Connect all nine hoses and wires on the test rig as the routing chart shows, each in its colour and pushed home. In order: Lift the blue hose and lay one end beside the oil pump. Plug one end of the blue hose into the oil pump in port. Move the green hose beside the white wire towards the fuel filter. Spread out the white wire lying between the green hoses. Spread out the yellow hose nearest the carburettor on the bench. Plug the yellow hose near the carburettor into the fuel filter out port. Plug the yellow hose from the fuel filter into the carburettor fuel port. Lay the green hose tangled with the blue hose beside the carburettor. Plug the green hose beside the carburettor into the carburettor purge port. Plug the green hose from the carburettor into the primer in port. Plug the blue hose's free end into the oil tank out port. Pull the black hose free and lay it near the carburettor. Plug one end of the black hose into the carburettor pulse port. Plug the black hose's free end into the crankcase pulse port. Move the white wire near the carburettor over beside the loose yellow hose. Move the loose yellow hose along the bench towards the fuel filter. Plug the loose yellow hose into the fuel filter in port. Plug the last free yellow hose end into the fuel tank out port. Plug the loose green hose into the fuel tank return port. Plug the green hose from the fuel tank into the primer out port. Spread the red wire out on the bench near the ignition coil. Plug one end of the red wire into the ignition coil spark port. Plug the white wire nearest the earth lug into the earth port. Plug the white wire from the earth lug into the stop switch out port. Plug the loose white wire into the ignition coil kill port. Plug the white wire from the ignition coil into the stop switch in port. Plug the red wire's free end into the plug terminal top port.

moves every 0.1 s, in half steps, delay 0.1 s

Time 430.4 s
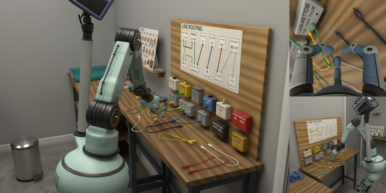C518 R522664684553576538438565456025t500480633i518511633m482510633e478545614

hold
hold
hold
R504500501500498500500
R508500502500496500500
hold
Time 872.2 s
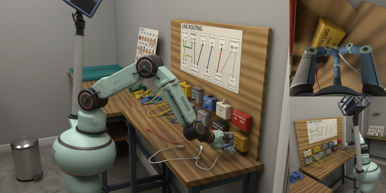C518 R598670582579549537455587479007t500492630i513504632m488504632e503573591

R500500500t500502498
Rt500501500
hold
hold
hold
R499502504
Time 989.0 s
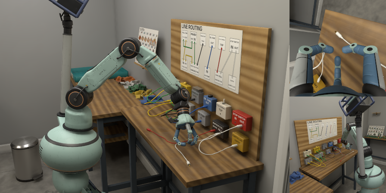C518 R546664576509575435490566574025t500480633i518510633m482510633e479557630

hold
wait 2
R503500495500506500500
R506500493502510500500
hold
R502500499500502500500
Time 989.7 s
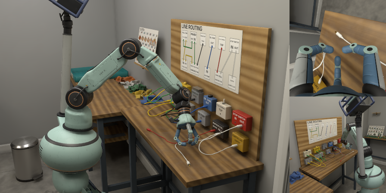C518 R547664575507576435492566575025t500480633i518510633m482510633e480558630

hold
R500500500
hold
hold
R496508485
R493518468
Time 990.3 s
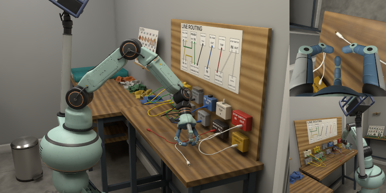C518 R547664575506576435493566575025t500480633i518510633m482510633e481558629

R490526448500498500500
R488532439500496500500
R488538446500496500500
R491542459
R497536477
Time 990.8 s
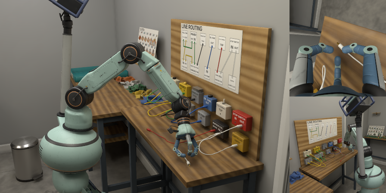C518 R544673561507576435491565575025t500480633i518510633m482510633e483562622

R500530492
R500516500
hold
hold
R500500500
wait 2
R500506502
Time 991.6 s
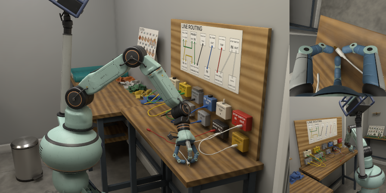C518 R544678559507576435491566575025t500480633i518510633m482510633e485566620

R501510504
R501508504
Rm500502500
Rt500505500i495500501m505500501
hold
Rt500505500i495500500
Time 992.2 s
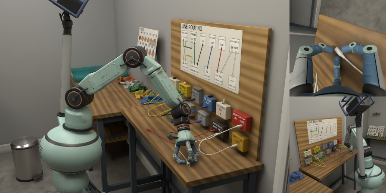C518 R544679560508576435491565575023t500481633i518507632m483507632e486566620

Rt500504500i494499500m505499500
Rt500504500i494499500m505499500
Rt500500499i498501499m502501499
Rt500502498i496500497m505499497
Rt500504497i492498494m509497494
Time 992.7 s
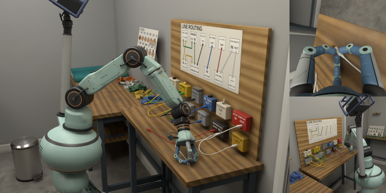C518 R544679560508576435491565575010t500487632i512505633m488505633e486566620

Rt500507496i488495492m512495492
hold
Rm513496491
Ri488496491
R500502500498500500500t500502500
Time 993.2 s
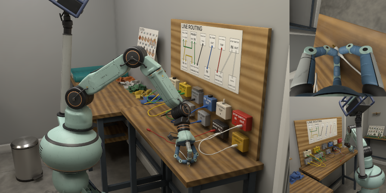C518 R544679560507576435491565575007t500491629i512504632m488504632e486566620

R498502500492500498500
R498500500484500498500
R500498500480500497500m514497490
R500498502478500497500
R500498502476500498500t500501500i487496490
